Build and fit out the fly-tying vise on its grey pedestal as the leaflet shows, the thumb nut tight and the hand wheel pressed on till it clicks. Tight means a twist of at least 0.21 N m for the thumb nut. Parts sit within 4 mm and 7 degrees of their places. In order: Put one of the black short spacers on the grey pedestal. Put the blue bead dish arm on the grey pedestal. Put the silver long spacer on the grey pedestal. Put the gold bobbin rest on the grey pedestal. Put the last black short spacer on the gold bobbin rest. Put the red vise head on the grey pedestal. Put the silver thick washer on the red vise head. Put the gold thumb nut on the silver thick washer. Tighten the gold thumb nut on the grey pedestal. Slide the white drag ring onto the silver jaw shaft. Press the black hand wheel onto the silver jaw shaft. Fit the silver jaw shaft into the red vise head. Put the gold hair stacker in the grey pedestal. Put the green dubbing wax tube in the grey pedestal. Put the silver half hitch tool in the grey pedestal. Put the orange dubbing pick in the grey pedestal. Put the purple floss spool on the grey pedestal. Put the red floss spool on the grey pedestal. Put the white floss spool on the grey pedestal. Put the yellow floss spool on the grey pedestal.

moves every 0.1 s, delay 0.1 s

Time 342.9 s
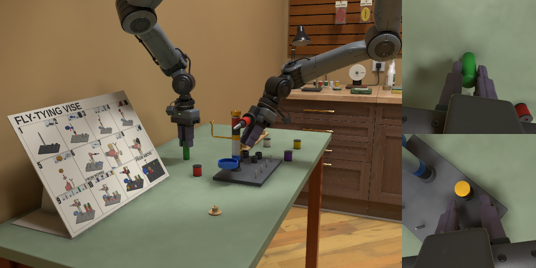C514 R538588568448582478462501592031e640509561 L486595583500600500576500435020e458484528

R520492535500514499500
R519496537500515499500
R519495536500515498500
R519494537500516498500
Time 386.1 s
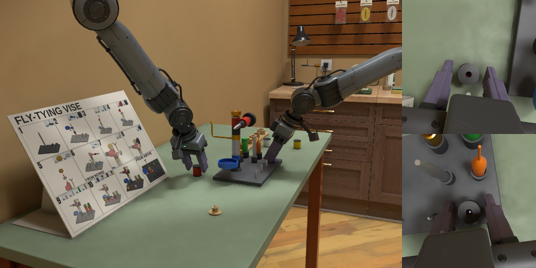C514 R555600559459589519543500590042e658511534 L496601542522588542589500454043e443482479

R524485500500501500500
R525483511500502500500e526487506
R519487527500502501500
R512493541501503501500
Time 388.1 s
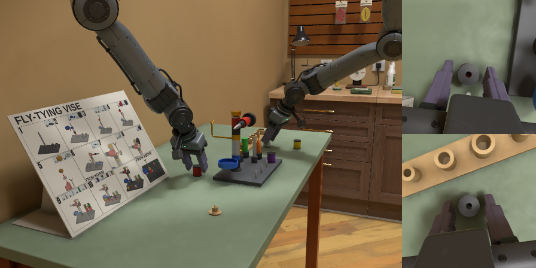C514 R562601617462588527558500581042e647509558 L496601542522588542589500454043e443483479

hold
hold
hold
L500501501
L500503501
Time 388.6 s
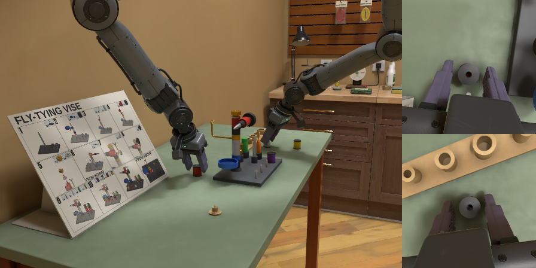C514 R562601617462588527558500581042e647509558 L496601542522588542589500454043e443483479

L500503501
L500503501
hold
L501501501
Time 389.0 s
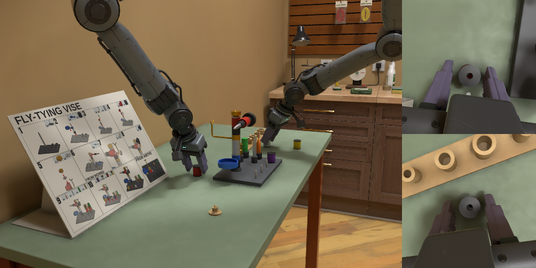C514 R562601617462588527558500581042e647509558 L496602542522588542589500454043e443483479

hold
hold
hold
L500500500500500500495
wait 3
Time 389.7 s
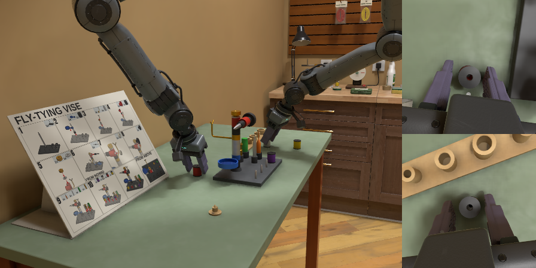C514 R562601617462588527558500581042e647509558 L496603542522588542589500454043e443484479

L500500500500500500495
hold
L500500500500500500495
hold
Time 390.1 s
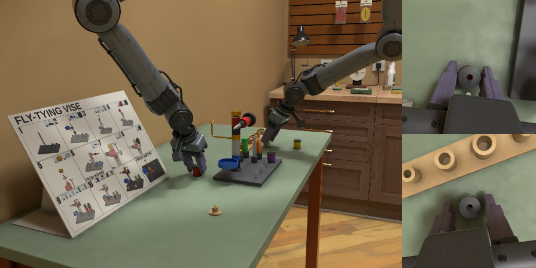C514 R562601617462588527558500581042e647509558 L496603542522588542589500454033e444484479

L500500500500500500495
hold
L500500500500500500495
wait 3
L499491500
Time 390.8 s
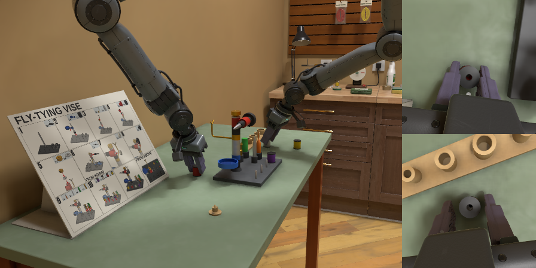C514 R562601617462588527558500581042e647509558 L496603542522588542589500454026e444484479

L499480499e490486498
L500472491500498500500
L502470481500495500500
L505479468500492500500
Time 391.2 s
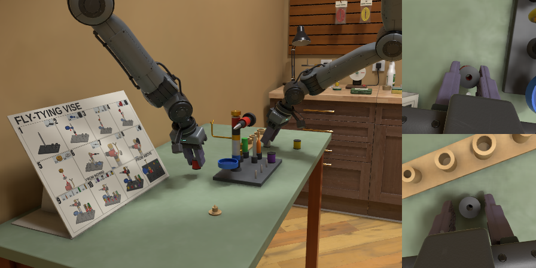C514 R562601617462588527558500581042e647509558 L496595541521588542589500455026e440478477

L506490462501490500500
L510496461501488500500
L514498463500486500500
L520499470500485501500
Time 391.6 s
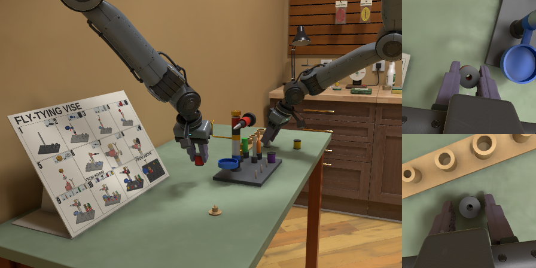C514 R562601617462588527558500581042e647509558 L499589526515588545595500468026e439474468

L525499476500485501500
L526499482500484500500e520524492
L526498485500484500500
R500500501 L528499487500485501500
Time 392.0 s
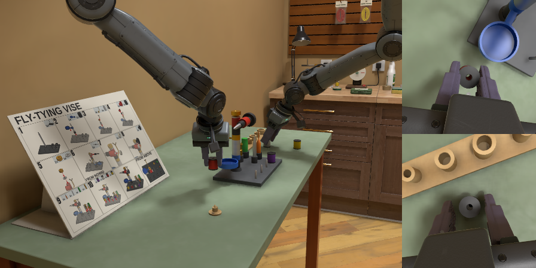C514 R562601617462588527558500581042e647509558 L509588515504588547600500492026e446482463

L530500486500485500500
L530500489500485500500
L529500494500485501500
L528500504500484501500
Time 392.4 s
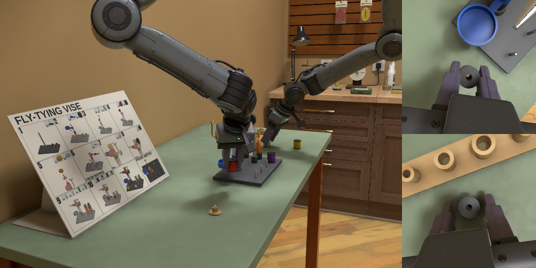C514 R562601617462588527558500581042e647509558 L522587509493589546599500515026e460494458

L527501514500484500500
L525500524501485500500e548522497
L523499531501486500500e555518491
L522498535500486500500e560514490
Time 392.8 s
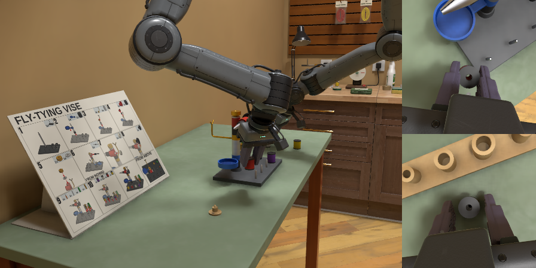C514 R562601617462588527558500581042e647509558 L534588515482588544593500538026e480506456

L519498537500487500500e562511494
L517497535500489500500e558507499
L514499528500491500500e551504502
L508505516500494500500e535500500
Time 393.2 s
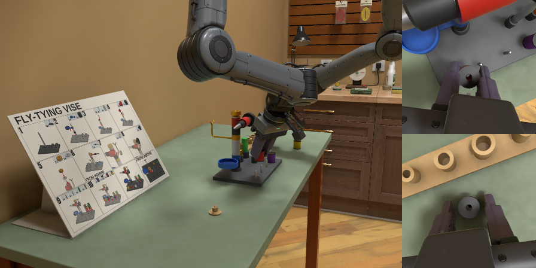C514 R562601617462588527558500581042e647509558 L542587531474588539584500555026e507511454

L503511506
L500510502
L499506501
L499503500
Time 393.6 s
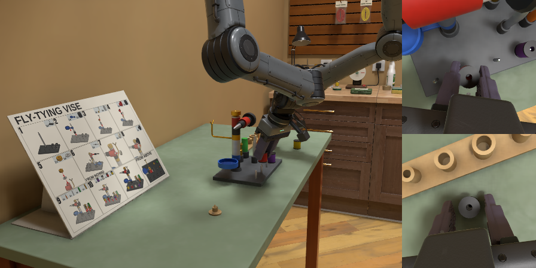C514 R562601617462588527558500581042e647509558 L545590535472588537580500559026e516511455

L499502500
hold
hold
hold
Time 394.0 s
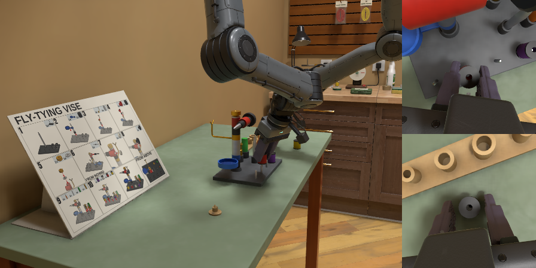C514 R562601617462588527558500581042e647509558 L544591535472588538580500559026e516511455

L500500501
L499501502
hold
hold
L500501500
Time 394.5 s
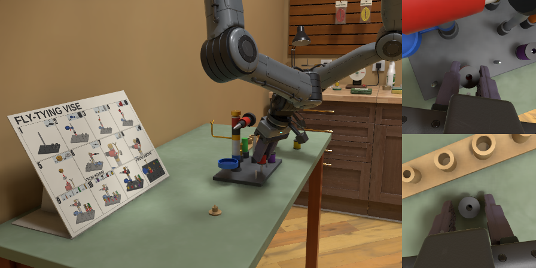C514 R562601617462588527558500581042e647509558 L544592536472588538580500559026e516511455

hold
L500501500
L500502500
L500503499
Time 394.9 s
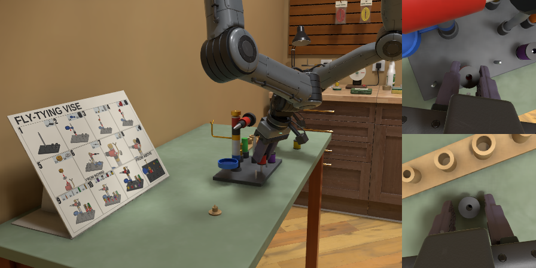C514 R562601617462588527558500581042e647509558 L544592536472588538580500559026e516511455

L500502500
L500503500
L500504500
L500504500
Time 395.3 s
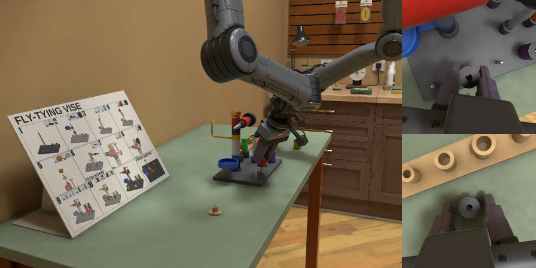C514 R562601617462588527558500581042e647509558 L544594536472588538580500559026e516511456

L500504500
L500504500
L500505500
L500505500
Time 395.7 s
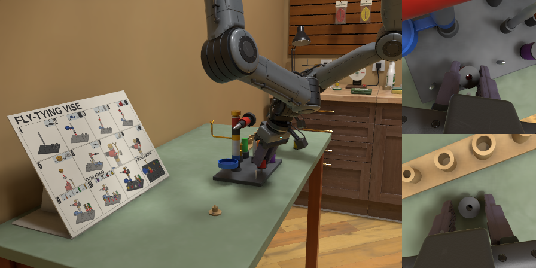C514 R562601617462588527558500581042e647509558 L544595536472588538581500559026e516511456

L499504500
L499504500
L499503500
L500502500
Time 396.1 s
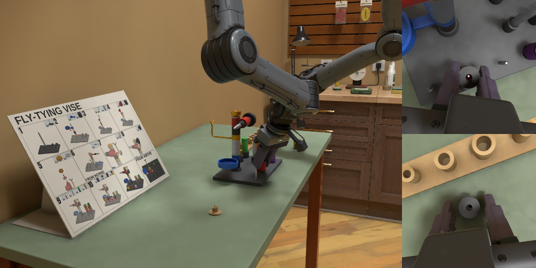C514 R562601617462588527558500581042e647509558 L544597536472588538581500559026e516511456

L500503500
hold
L500501499
L500501499
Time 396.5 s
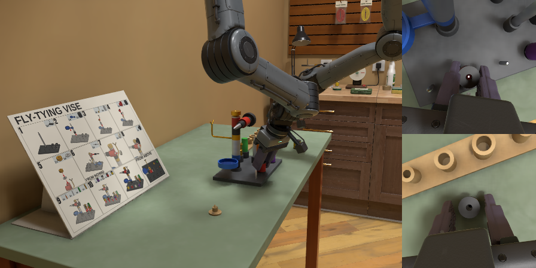C514 R562601617462588527558500581042e647509558 L544598536472588538580500559026e516511457

L500502500
hold
hold
hold
L500500500500500500518
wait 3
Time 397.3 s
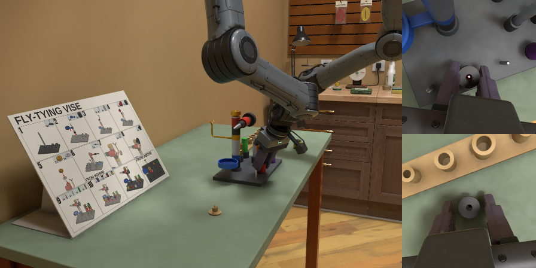C514 R562601617462588527558500581042e647509558 L544599536472588538581500559026e516512457

hold
hold
hold
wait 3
L504494493
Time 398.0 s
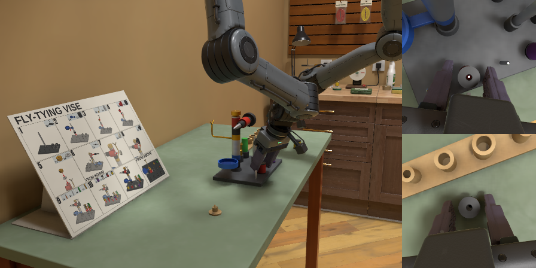C514 R562601617462588527558500581042e647509558 L544599536472588538581500559044e516512457

L508488484
L512483475500501500500
L511480470500504500500
L499481468500509501500
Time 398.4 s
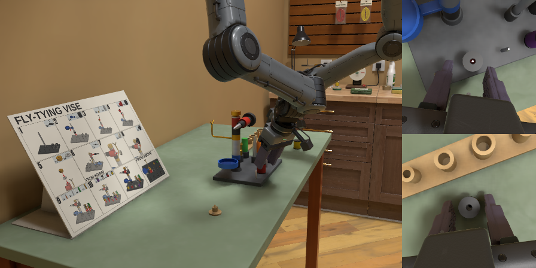C514 R562601617462588527558500581042e647509558 L547594529473589538581500559044e517510452

L486484469500513501500e461488477
L480484469500515500500
L480485469500515500500
L481487470501515500500
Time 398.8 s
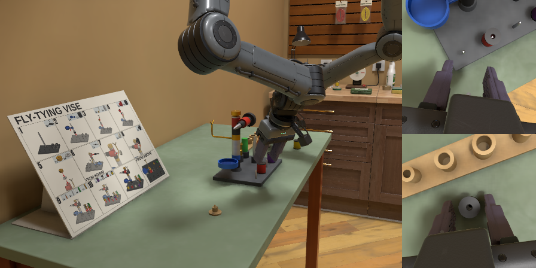C514 R562601617462588527558500581042e647509558 L543586515480589542590500544044e502504441

L480488472501515500500
L478488475500516500500
L477488480499516500500
L476487486499515500500
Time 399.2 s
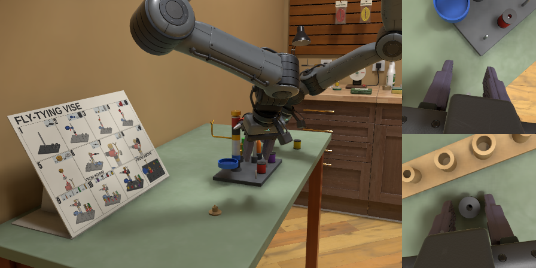C514 R562601617462588527558500581042e647509558 L535580502490588546598500521044e481493435

L476488492500515500500
L474490496500515500500
L472490498499515501500
L472490499499515501500
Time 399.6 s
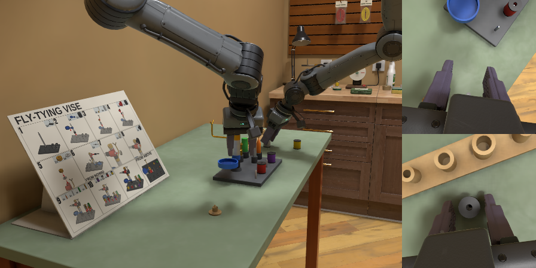C514 R562601617462588527558500581042e647509558 L524575498501589546600500498044e461481437

L473491500499516500500
L473491499499516500500
L473490499499515500500
L473490498499515500500
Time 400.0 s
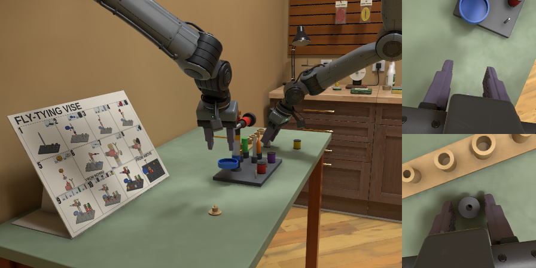C514 R562601617462588527558500581042e647509558 L511571497511590543597501474044e444466445

L473491499499515500500
L476492499499513500500
L479493499499511500500
L485494499499509500500
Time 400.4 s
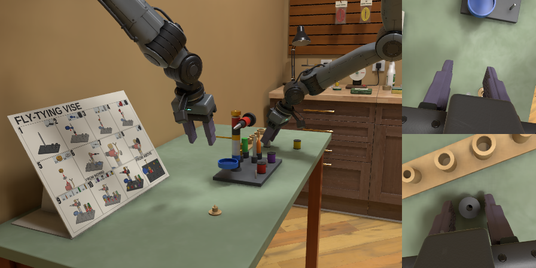C514 R562601617462588527558500581042e647509558 L500566496519590538589501453044e435450453

L489496499499506500500
L495498499
L498499500500501500500
hold
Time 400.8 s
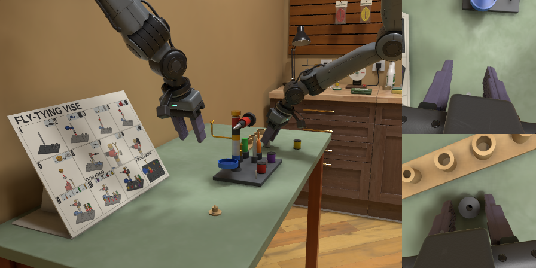C514 R562601617462588527558500581042e647509558 L495565496523591535584500445044e432443456

hold
R499502501
R499503502
R498503502
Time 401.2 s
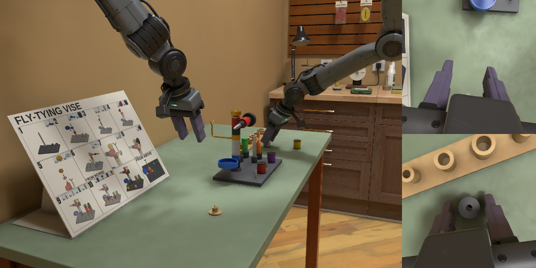C514 R562602617462588527558500581042e646509558 L495564496523591535583500445044e432443456

R499502502
R499502501
R500502501
R500501500
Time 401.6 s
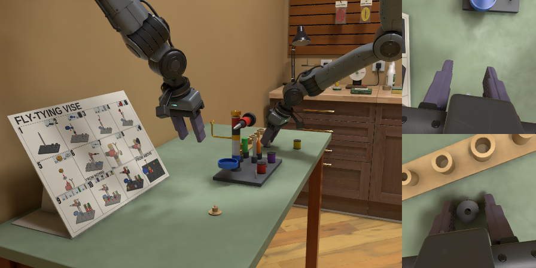C514 R561603618462588527558500581042e645509559 L495564496523591535583500445044e432443456

hold
hold
R500500500500500500495
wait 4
R500500500500500500495
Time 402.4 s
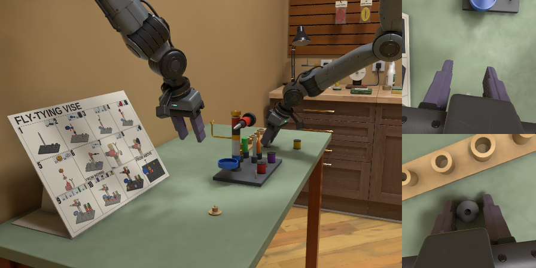C514 R561603618462588527558500581037e645509559 L495564496523591535583500445044e432443456

hold
R500500500500500500495
hold
R500500500500500500495
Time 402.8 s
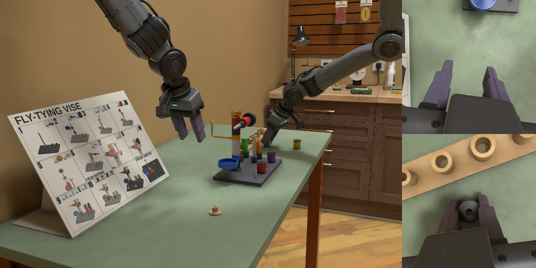C514 R561603618462588527558500581027e645509559 L495564496523591535583500445044e432443456

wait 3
R500500500500500500495
hold
hold
R500489500
R500478497
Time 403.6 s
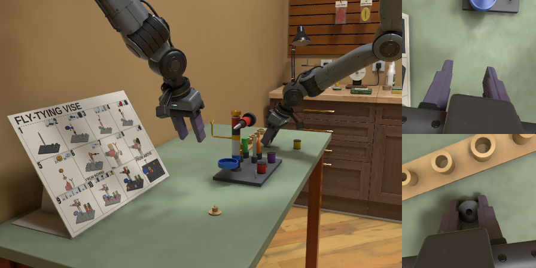C514 R561602618462588527558500581026e645509559 L495564496523591535583500445044e432443456

R503472488500499500500
R506472477500498500500
R508481465500497500500
R508491456500497500500
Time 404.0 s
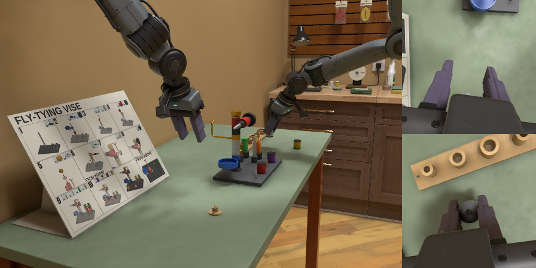C514 R563590611461588527557500582026e653508555 L495564496523591535583500445044e432443456

R508496451500497500500
R508497452500497500500e523493483
R504499454500496500500
R499499456500496500500
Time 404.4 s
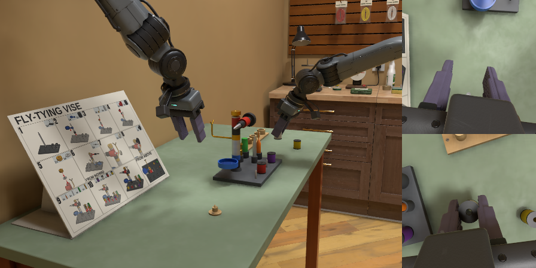C514 R567588590460588525552500585026e665506547 L495564496523591535583500445044e432443456

R491499455500496500500
R486498456500496500500
R482497458500497500500 L500500500
R480497460500497500500
